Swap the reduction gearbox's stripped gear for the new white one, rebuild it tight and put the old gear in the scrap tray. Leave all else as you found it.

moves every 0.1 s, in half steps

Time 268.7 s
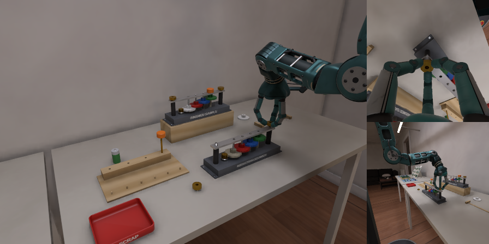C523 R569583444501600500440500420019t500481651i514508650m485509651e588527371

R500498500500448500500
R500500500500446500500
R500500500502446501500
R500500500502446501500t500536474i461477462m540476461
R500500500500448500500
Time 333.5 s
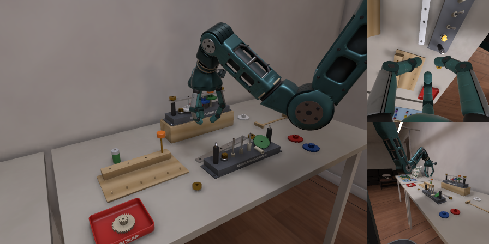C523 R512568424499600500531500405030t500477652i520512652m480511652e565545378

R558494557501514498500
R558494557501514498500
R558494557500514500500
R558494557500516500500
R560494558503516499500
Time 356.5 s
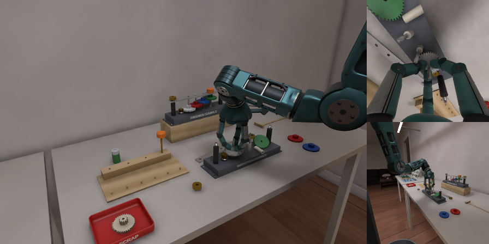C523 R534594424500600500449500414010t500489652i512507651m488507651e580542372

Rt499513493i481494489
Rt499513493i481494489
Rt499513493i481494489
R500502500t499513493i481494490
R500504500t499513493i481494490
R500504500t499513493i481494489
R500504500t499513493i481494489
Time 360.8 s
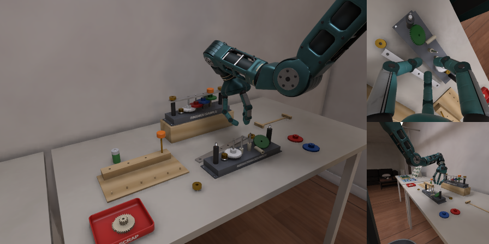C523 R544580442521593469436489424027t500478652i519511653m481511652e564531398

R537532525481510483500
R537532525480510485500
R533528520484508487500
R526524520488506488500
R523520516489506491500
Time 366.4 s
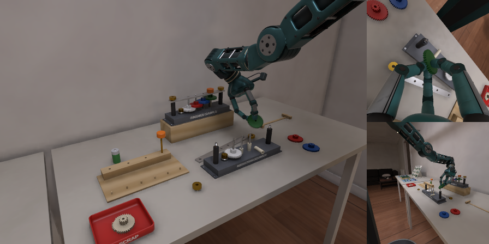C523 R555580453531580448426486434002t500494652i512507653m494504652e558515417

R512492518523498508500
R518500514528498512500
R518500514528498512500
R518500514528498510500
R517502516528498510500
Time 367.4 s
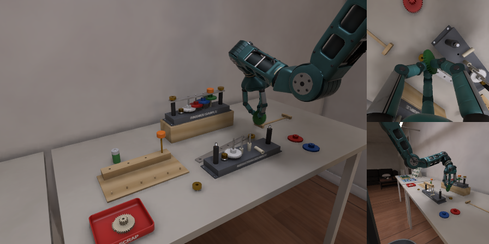C523 R564581462514599498429508430002t500494652i512507653m494504652e574535396

R519502512528498510500
R519502512528498512500i479488487
R519502510528498512500
R519504510530498511500
R520504509530498511500
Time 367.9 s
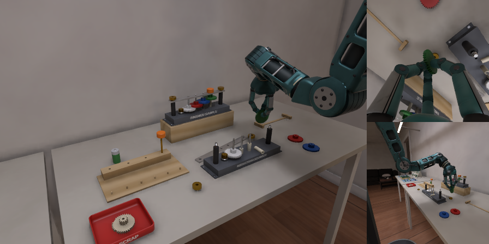C523 R569582466503597524429519432002t500494652i512507653m494504652e582540383

R520504509528498510500
R520506509528498510500
R518508508528498510500
R519510506530498511500
R521510507530498511500
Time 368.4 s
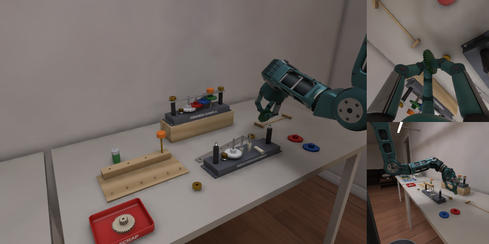C523 R574584469493587549428530437002t500494652i512507653m494504652e589543370

R524512506528498512500
R522516505528498512500
R522518505530500511500
R522520505530500511500
R522520505530498511500
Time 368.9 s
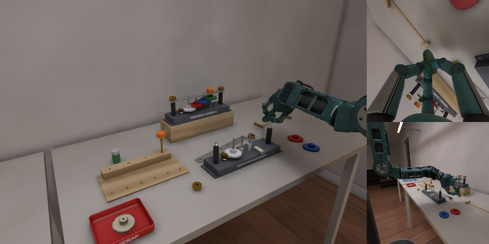C523 R580588472484570570425537445002t500494652i512507653m494504651e594543360

R522522505530498511500
R520524504527498509500
R511528500517498507500
R503528499
R499528502
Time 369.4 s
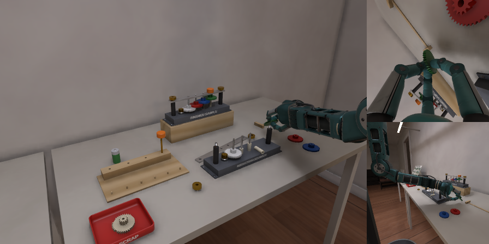C523 R583595472479557579424541450002t500494651i512507653m494504651e594543358

R501526503
R500516500
hold
hold
hold
R500506500
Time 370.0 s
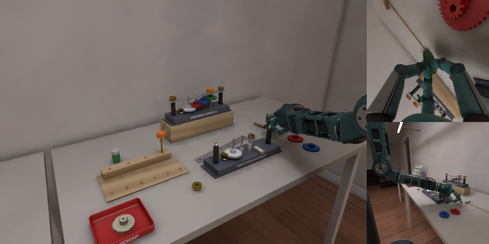C523 R583597472479557579424541450002t500494651i512507653m494504651e593543359

R500514500498502499500
R500516500
R499514502
R500512500
R500508500
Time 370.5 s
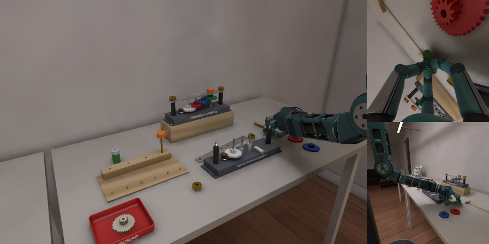C523 R583601473480558579423541451002t500494651i512507653m494504651e593543361

hold
R500504500t500511494i484491491m514492491
Rt500504498i494497497m505497497
Rt500499500i501500500m499500500
Rt500499500m499501500
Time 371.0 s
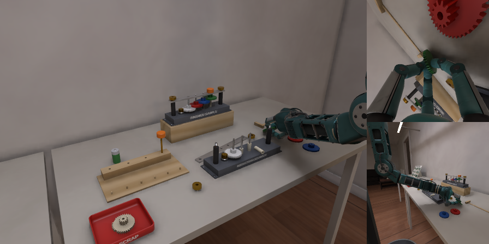C523 R583602472480557579423541451004t500493652i513508653m493504652e593543362

Rt500498500i501501500m499501500
Rt500498499i501501499m498501499
Rt500493500i504502499m495503500
Rt500491500i506504499m491505500
Rt500492501i505503500m493504501
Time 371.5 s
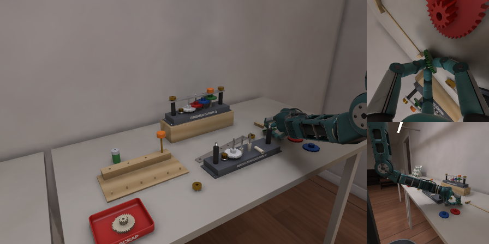C523 R583602472480558579423541450016t500486652i518510652m488507652e593544362

hold
hold
R502500496t500499500
R502498494
R503498493
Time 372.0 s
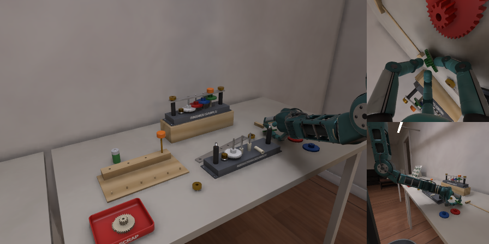C523 R583602472480558579423541450024t500481652i520512652m484509652e593543361

R503498493
R501498492
R502498490
R502498490i499500500
R502496490
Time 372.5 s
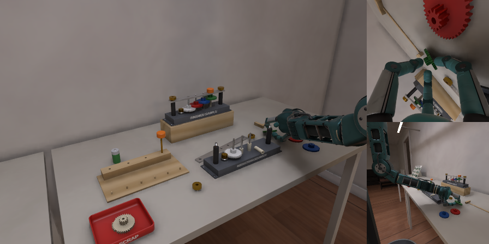C523 R583601470480558579423541450024t500481652i521512653m484509652e593543358

R503496488
R503498488
R504498491i498499500
R502496490i497498500
R501498492
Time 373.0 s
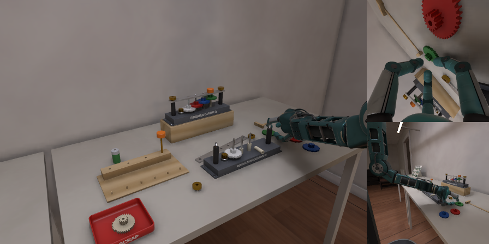C523 R584601467480558579423541451023t500481652i519511653m484509652e594543355

hold
hold
hold
R499490502e499490502
R500472500e499472502
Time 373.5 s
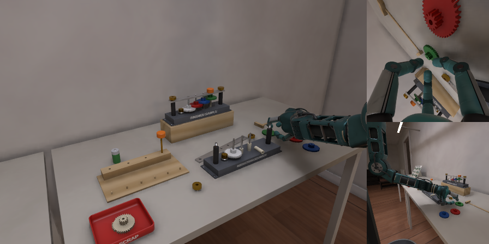C523 R584599466480558579423541451022t500481652i517510653m484509652e594542355

R500458500e500458500
R500450500e501456498
R500450500e502458496
R500458500e500458500
R500472500e499462506
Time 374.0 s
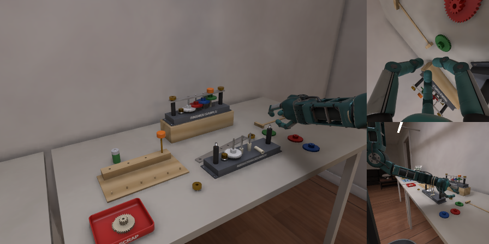C523 R584586466480558579423541450022t500481652i517510653m484509652e594531354

hold
hold
hold
hold
hold
R492480488490504498500t500497500i502501500m497502500
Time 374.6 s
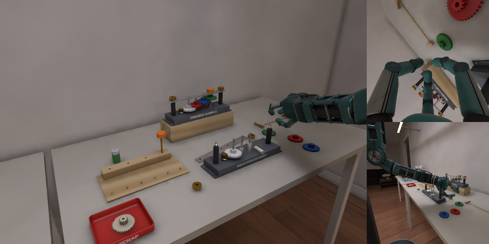C523 R584586466480558579423541451022t500481652i517510653m484509652e594529355

R482462475479508498500
R473458467473508497500t500496500i504502500m496502500
R467464464470508498500
R466470462468508497500t500496500i504502500m496502500
R466478462467508497500
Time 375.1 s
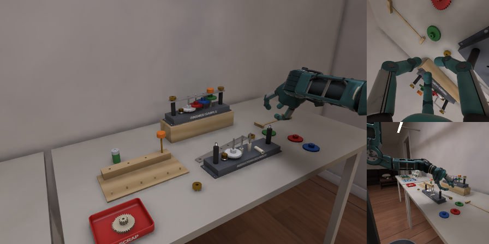C523 R578577457487575565420531448032t500476652i521512653m479512652e598528351

R466484464467508497500t500495500i504502500m496502500
R467488466467508497500m497502500
R469492465467508497500t500495500i504502500m496502500
R469496465467508497500t500497500i503502500m497502500
R470502463467510497500t500496500i504502500m496502500
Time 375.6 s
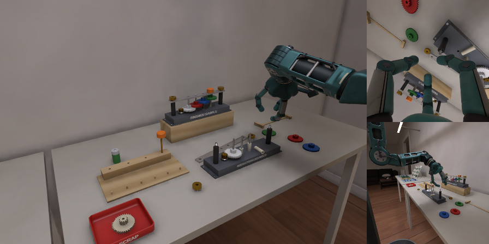C523 R569574446494591540417518447044t500469652i526515653m474515652e595529359

R470504463467510497500i503502500m497502500
R469508465467510497500t500496500i504502500m496502500
R469510465468510497500i503502500m497502500
R470512463468510497500t500495500i504503500m496503500
R470512463467510497500
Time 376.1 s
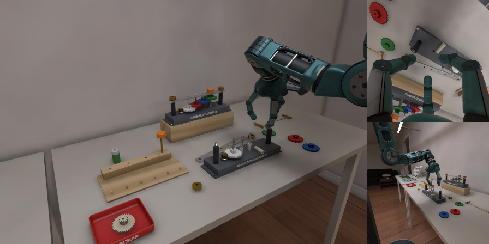C523 R561577435499599512413505451055t500464652i531518653m469518652e588529369

R477510473473506497500
hold
R499500497
hold
hold
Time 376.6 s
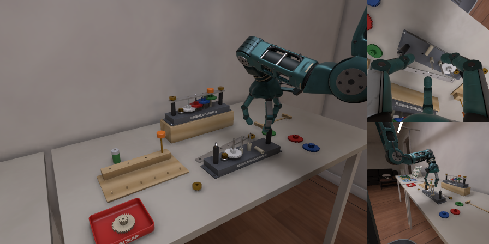C523 R558578431500600500412500453060t500461652i533519653m467519652e584528373

hold
hold
Rt500494502i506503502m494503502
Rt500479504i519511503m481511504
Rt500467503i531518502m469518502
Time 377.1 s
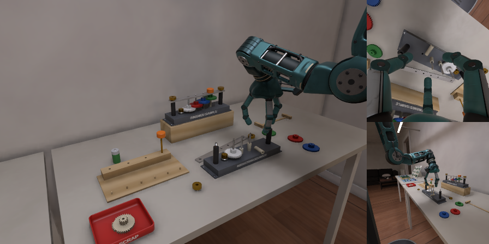C523 R558578431500600500412500453076t500453655i540523655m460523655e584528373

Rt500463498i533519498m467519498
Rt500474496
hold
hold
hold
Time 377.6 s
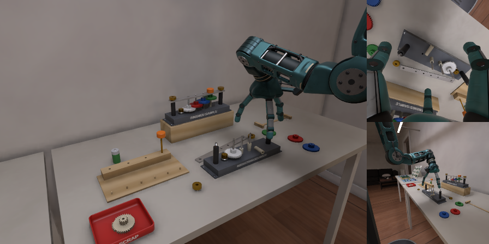C523 R558578431500600500412500453148t500415653i572542653m428542653e584528373

Rt500501500
R500502500500502500500t500505500i499499499m501499499
R500504500500504500500t500512500i494496499m506496499
R500506500500506500500t500512500i491495500m510494500
R497508501500508500500t500509500i490494500m510494500
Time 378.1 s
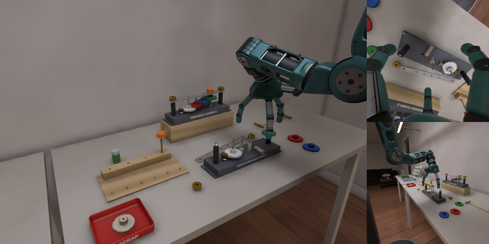C523 R558579431500600500410500456135t500426653i566538653m434538653e584528373

R497508501499508502500t500506500i490494500m510494500
R497508501499508502500t500505500i490494500m510494500
R500508500500508500500t500505500i490494500m510494500
R500508500500508500500t500505500i490494500m510494500
R500508500500508500500t500507500i490494500m510494500
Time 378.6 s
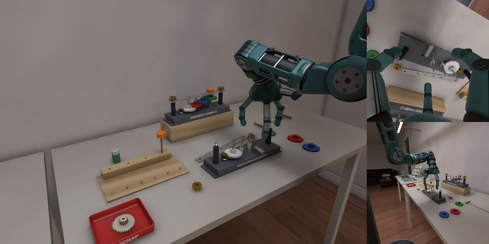C523 R558581431500600500407500463105t500435653i551529653m449529653e583528374

Rt500508500i490494500m510494500
Rt500509500i490494499m510494499
R500500500t500508500i490494494m510494494
Rt500508500i490494489m510494489
Rt500509500i489494486m510494486
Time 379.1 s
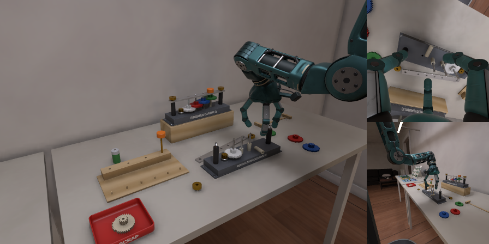C523 R558582431500600500406500465071t500448653i534520647m466520647e583528374

Rt500511494i496498493m504498493
Rt500512490i497498495m503498495
Rt500512486i499499497
Rt500509493i498499498m502499498
Rt500506501i494496496m506496496
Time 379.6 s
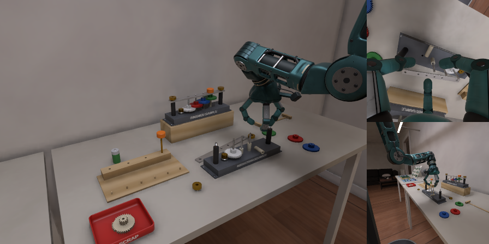C523 R557582431500600500406500465048t500467640i528516637m472516637e583528374

Rt500499501i500500499m500500499
R500500500500498500500t500503495i499500500m501500500
R500502500500488500500t500502494i498499501m502499501
R500502500500474500500t500503496i497498501
R500502500500466500500t500502499
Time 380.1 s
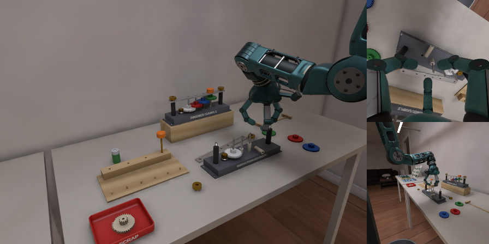C523 R557582431500600500410500456040t500470636i524514636m476514636e584528373

R500502500500464500500i500500501m500500501
R501504498500466500500t500504499i497498498m503498498
R501504498500466500500t500501500i499500500m501500500
R500504500502464501500t500502499i497498498m503498498
R500502500502464501500t500500501i501501501m499501501
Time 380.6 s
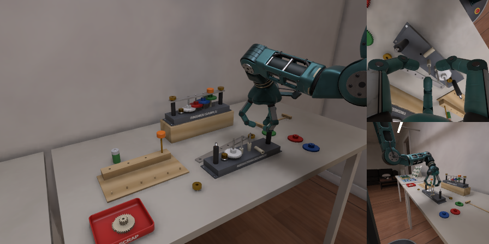C523 R558583431500600499427500431035t500473636i522513636m478513636e588529369

R500502500500466500500
R503504499500466500500
R503504499500466500500
R500502500500466500500
R500502500502466501500
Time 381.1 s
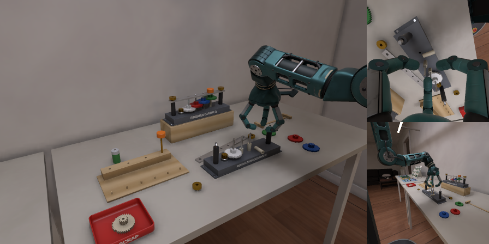C523 R558584431501600499456500410036t500473637i523513636m477513636e591529365

R500504500502466501500
R503504499500466500500
R503502499500464500500
R500502500499464502500
R501506498499468502500
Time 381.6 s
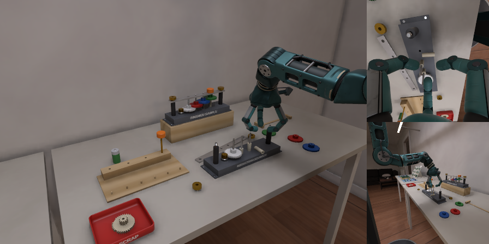C523 R558584431500600500488500401036t500473637i523513636m477513636e594529360

R502520501502480501500
R502536501
R500546500500498500500
R498546499
R500546500
